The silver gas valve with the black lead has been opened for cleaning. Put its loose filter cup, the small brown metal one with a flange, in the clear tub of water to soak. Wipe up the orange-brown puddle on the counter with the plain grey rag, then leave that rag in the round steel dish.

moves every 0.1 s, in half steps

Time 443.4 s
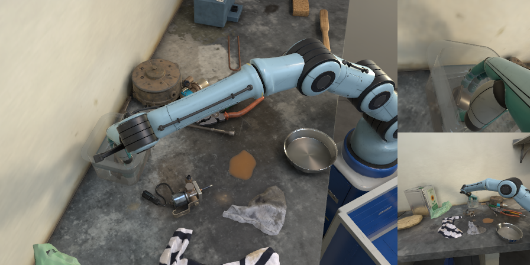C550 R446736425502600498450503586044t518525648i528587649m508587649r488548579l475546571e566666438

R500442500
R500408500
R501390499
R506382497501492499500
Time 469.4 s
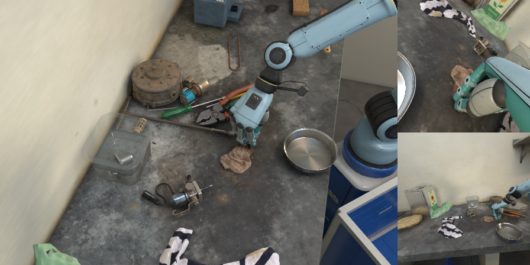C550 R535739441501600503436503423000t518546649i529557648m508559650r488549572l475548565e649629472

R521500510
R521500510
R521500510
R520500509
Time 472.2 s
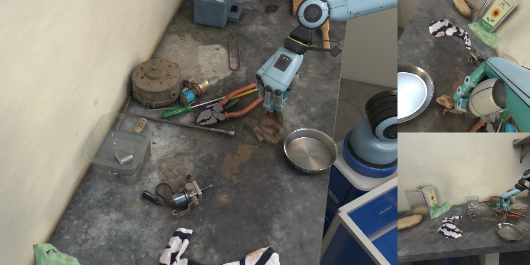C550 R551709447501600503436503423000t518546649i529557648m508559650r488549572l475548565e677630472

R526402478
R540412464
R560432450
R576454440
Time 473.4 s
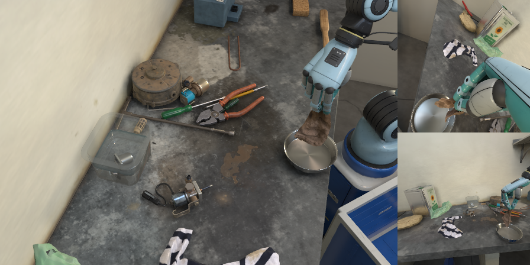C550 R575691428501600503436503423000t518546649i529557648m508559650r488549572l475548565e698636487

hold
hold
hold
hold
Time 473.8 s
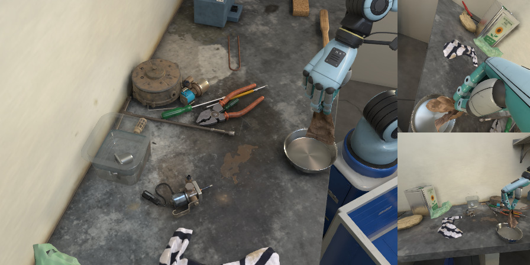C550 R575691428501600503436503423000t518546649i529557648m508559650r488549572l475548565e698636487

hold
hold
hold
hold
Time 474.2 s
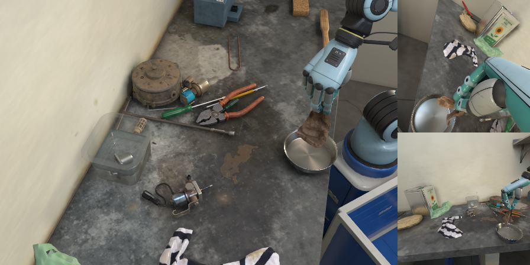C550 R575691428501600503436503423000t518546649i529557648m508559650r488549572l475548565e698636487

hold
hold
hold
hold
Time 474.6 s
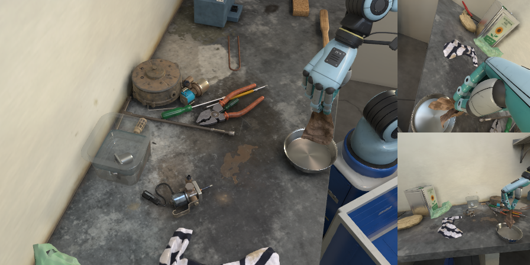C550 R575691428501600503436503423000t518546649i529557648m508559650r488549572l475548565e698636487

hold
hold
hold
hold
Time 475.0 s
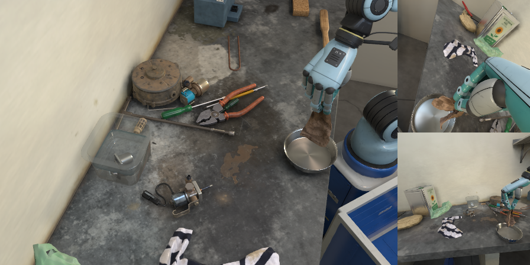C550 R575691428501600503436503423000t518546649i529557648m508559650r488549572l475548565e698636487

hold
hold
hold
hold
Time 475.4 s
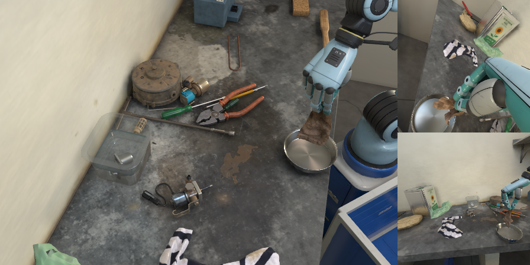C550 R575691428501600503436503423000t518546649i529557648m508559650r488549572l475548565e698636487

hold
hold
hold
hold
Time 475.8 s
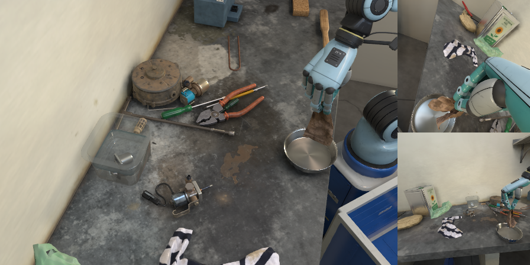C550 R575691428501600503436503423000t518546649i529557648m508559650r488549572l475548565e698636487

hold
hold
hold
hold
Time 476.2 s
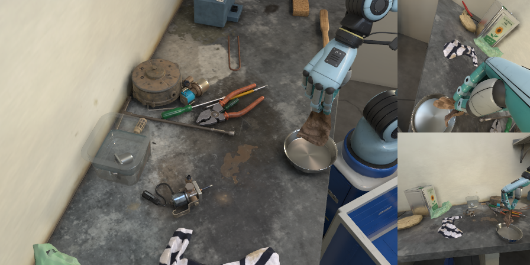C550 R575691428501600503436503423000t518546649i529557648m508559650r488549572l475548565e698636487

hold
hold
hold
hold
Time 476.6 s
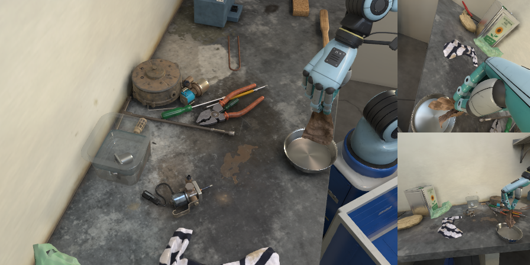C550 R575691428501600503436503423000t518546649i529557648m508559650r488549572l475548565e698636487

hold
hold
hold
hold
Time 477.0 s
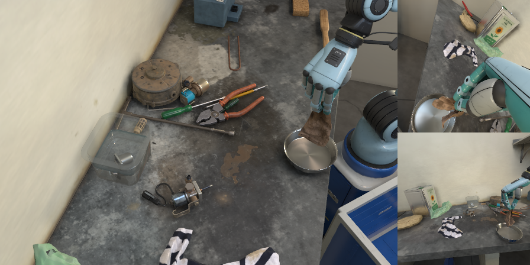C550 R575691428501600503436503423000t518546649i529557648m508559650r488549572l475548565e698636487

hold
hold
hold
hold
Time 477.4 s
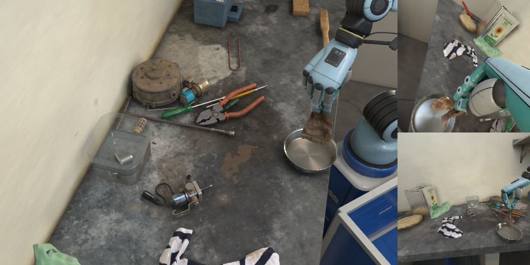C550 R575691428501600503436503423000t518546649i529557648m508559650r488549572l475548565e698636487

hold
hold
hold
hold
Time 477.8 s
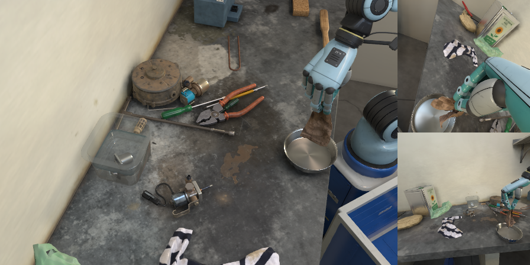C550 R575691428501600503436503423000t518546649i529557648m508559650r488549572l475548565e698636487

hold
hold
hold
hold
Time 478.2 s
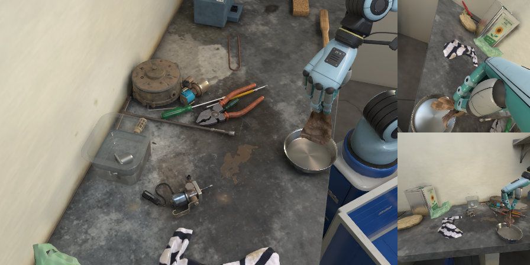C550 R575691428501600503436503423000t518546649i529557648m508559650r488549572l475548565e698636487

hold
hold
hold
hold
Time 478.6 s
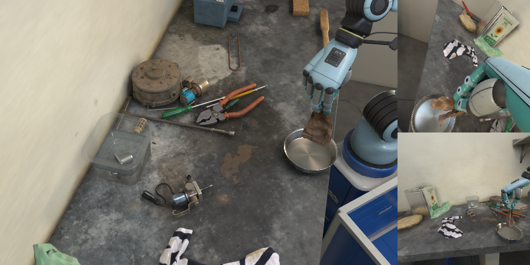C550 R575691428501600503436503423000t518546649i529557648m508559650r488549572l475548565e698636487

hold
hold
hold
hold
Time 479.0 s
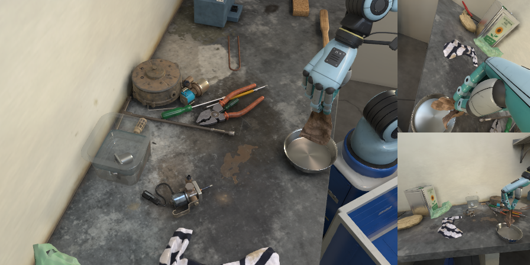C550 R575691428501600503436503423000t518546649i529557648m508559650r488549572l475548565e698636487

hold
hold
R473504493
R445508484
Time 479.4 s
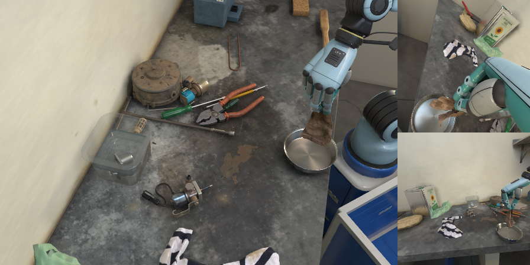C550 R575691428501600503436503423000t518546649i529557648m508559650r488549572l475548565e697636487

R407514476
R383516471
R366518468
R360518466
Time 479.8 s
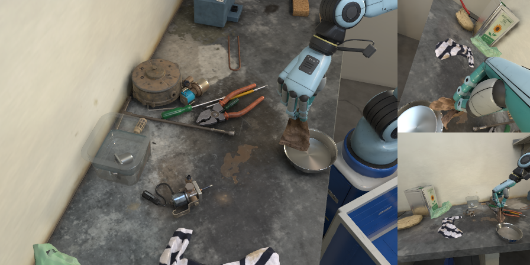C550 R558693423502600503436504423000t518546649i529557648m508559650r488549572l475548565e680630481

R358518463
R358520463
R358520465
R365522470
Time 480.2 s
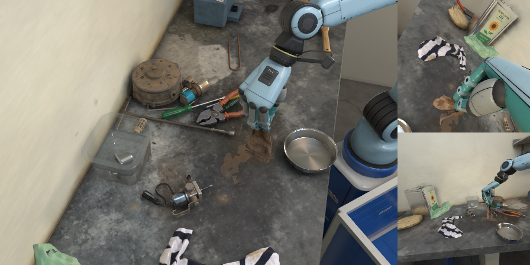C550 R534696418502600503436504423000t518546649i529557648m508559650r488549572l475548565e656626474

R384532481
R412544496
R453556512
R484564524
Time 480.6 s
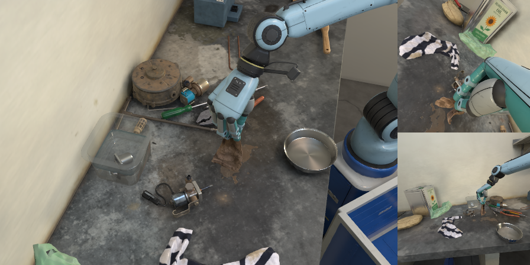C550 R518703416502600503436504423000t518546649i529557648m508559650r488549572l475548565e640627470

R508566528
R519566531
R525564531
R526564533e514496506
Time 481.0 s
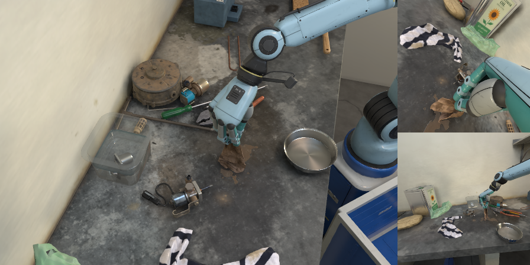C550 R520713421502600503436503423000t518546649i529557648m508559650r488549572l475548565e641627470

R526558533
R526554533
R529548533
R529546533
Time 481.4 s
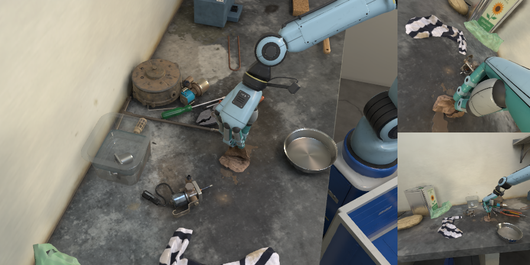C550 R524722425501600502436503423000t518546649i529557648m508559650r488549572l475548565e644627471

R528544532
R528544532
R528542532
R528540532
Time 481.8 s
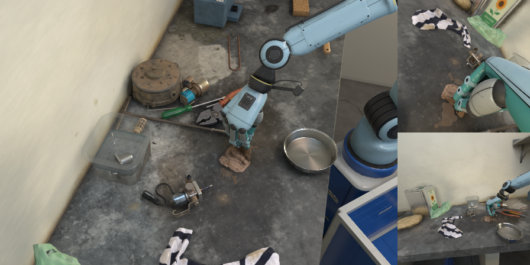C550 R529730431501600502436503423000t518546649i529557648m508559650r488549572l475548565e646628472

R528538532
R525534531
R525528529
R524524527
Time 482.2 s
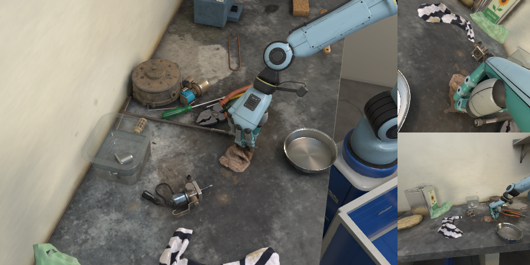C550 R534736436501600502436503423000t518546649i529557648m508559650r488549572l475548565e649628472

R525518526
R524516524
R520512520
R514508514
